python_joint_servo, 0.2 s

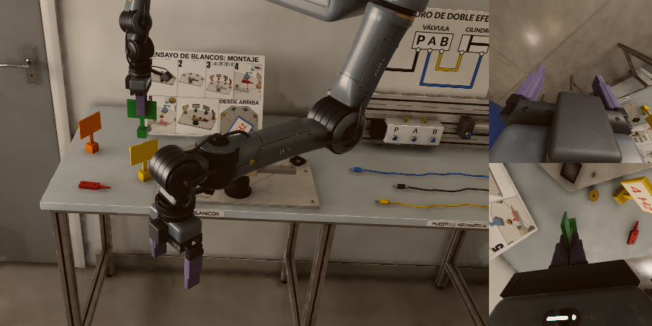R joints 6 86 -79 99 -18 -12 137, 136 -533 160, 0 0 -100, 70 72 0, 9. L joints 15 -2 -8 80 3 -95 6, 519 183 242, 0 0 -100, 0 -100 0, 94. Torso joints 786. Base. Camera 949 779 925, -60 -61 -53, -74 67 7
right.servo_j([0.103, 1.500, -1.371, 1.723, -0.309, -0.214, 2.395])
right.gripper.move(0.009)
left.servo_j([0.267, -0.034, -0.136, 1.390, 0.044, -1.659, 0.096])
left.gripper.move(0.094)
torso.move(0.786)
base.move(0.000, 0.000, 0.000)

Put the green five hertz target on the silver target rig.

right.servo_j([0.089, 1.505, -1.384, 1.745, -0.282, -0.231, 2.247])
right.gripper.move(0.004)
